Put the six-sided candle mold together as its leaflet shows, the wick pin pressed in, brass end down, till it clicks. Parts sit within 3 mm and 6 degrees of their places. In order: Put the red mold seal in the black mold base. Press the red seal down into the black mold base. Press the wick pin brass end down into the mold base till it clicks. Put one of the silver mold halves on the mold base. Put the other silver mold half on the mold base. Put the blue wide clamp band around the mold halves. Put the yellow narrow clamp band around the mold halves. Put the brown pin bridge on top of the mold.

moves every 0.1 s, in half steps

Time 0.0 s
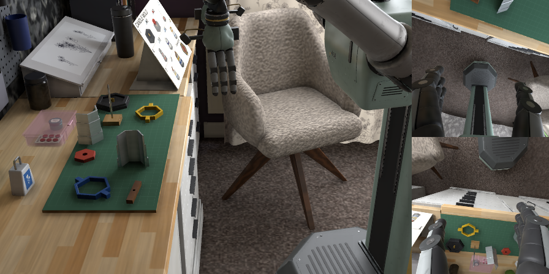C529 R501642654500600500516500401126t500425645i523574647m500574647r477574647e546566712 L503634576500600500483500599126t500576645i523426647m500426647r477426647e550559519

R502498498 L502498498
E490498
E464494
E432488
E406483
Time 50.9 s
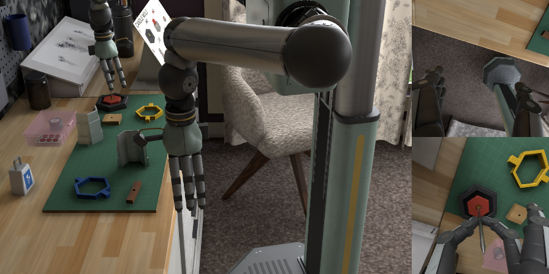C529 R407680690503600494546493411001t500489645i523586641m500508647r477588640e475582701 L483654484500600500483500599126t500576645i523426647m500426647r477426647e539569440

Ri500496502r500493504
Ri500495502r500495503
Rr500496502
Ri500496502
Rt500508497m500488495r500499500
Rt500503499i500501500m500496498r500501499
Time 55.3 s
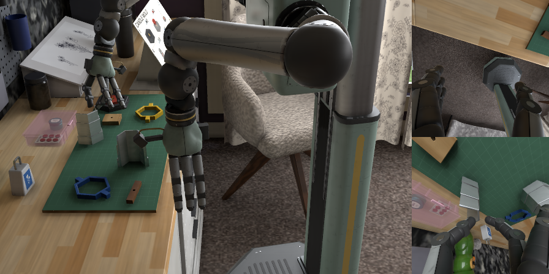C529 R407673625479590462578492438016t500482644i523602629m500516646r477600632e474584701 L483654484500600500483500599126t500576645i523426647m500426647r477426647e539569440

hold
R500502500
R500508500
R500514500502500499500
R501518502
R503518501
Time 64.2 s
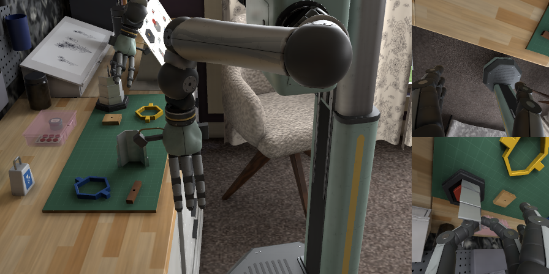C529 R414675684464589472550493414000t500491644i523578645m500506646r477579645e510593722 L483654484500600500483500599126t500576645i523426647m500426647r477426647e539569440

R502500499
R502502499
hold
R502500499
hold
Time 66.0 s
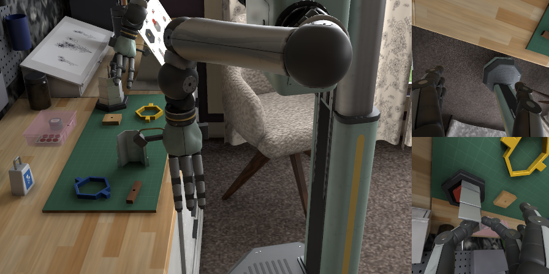C529 R414676684464589472550493414002t500488644i523578645m500509646r477579645e510593722 L483654484500600500483500599126t500576645i523426647m500426647r477426647e539569440

Rt500496500m500503500
hold
Ri500511494m500503500r500511494
Rt500499501i500516491m500503501r500516491
Ri500516490r500519488
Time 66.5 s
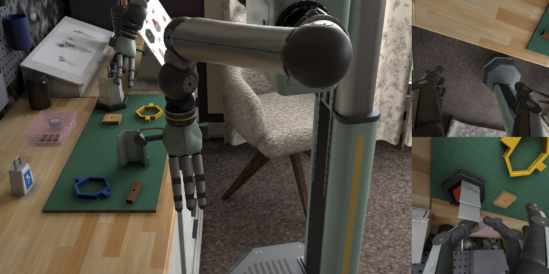C529 R414676684464589472550493414011t500485644i523589639m500513646r477590639e510593722 L483654484500600500483500599126t500576645i523426647m500426647r477426647e539569440

Ri500513491r500513491
R504498500i500510492m500501500r500509493
Ri500508494
R504496498r500503497
hold
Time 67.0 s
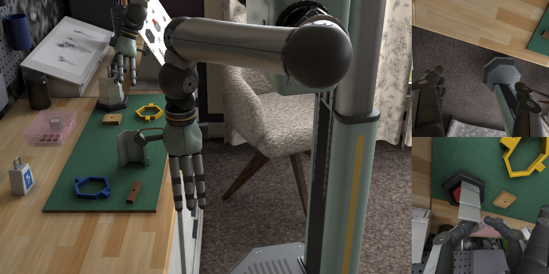C529 R414676684464589472550493414012t500484645i523603629m500514647r477601631e510593722 L483654484500600500483500599126t500576645i523426647m500426647r477426647e539569440

Rr500501499
R504496498r500504497
hold
R503494501r500502498
R503490501
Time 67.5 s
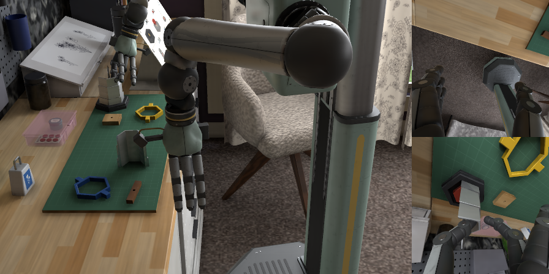C529 R414675684464589472550493414012t500484645i523603629m500514647r477603629e511593722 L483654484500600500483500599126t500576645i523426647m500426647r477426647e539569440

R504486500
R504484500
R507480501
R508476503
R508468503
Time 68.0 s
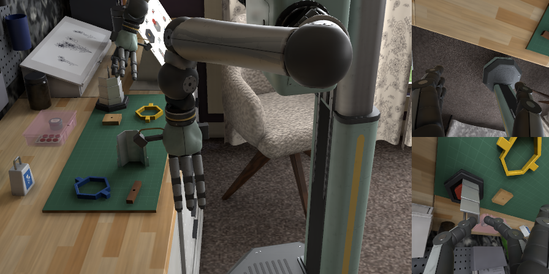C529 R415670684464589472550493414012t500484645i523603629m500514647r477603629e513594723 L483654484500600500483500599126t500576645i523426647m500426647r477426647e539569440

R510460502
R510456502
R508458503
R507464501
R506474500
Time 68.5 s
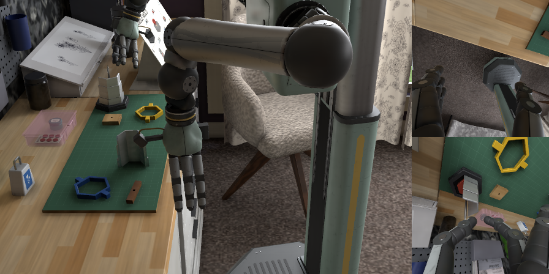C529 R417660685463589472550493414012t500484645i523603629m500514647r477603629e515594723 L483654484500600500483500599126t500576645i523426647m500426647r477426647e539569440

R503482501
hold
R502496499
hold
hold
R506498482500502500500t500497500m500502500
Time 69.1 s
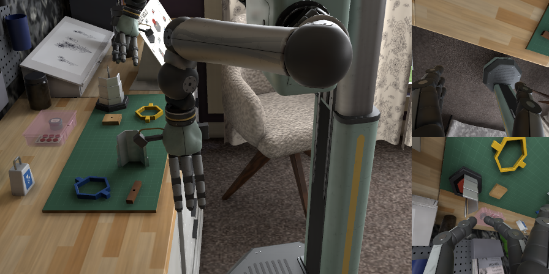C529 R417659685464589472550493414012t500484645i523603629m500514647r477603629e515593723 L483654484500600500483500599126t500576645i523426647m500426647r477426647e539569440

R512498460500506500500
R517498441498508501500t500498500m500502500
R519498427499510503500
R522498417500512500500
R525498414500512500500
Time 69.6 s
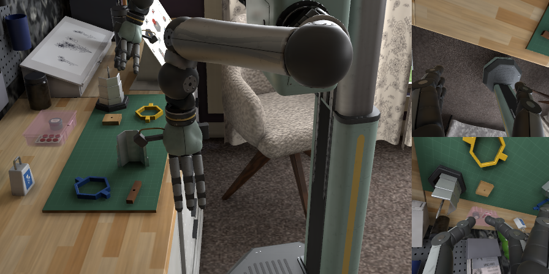C529 R422659667461589475541493409016t500482645i523603629m500516647r477603629e514593723 L483654484500600500483500599126t500576645i523426647m500426647r477426647e539569440

R526498411500512500500
R526498411498512501500e460480486
R525498414498514501500e452472483 Le498494501
R527498413498514501500e440468475
R525498414500512500500
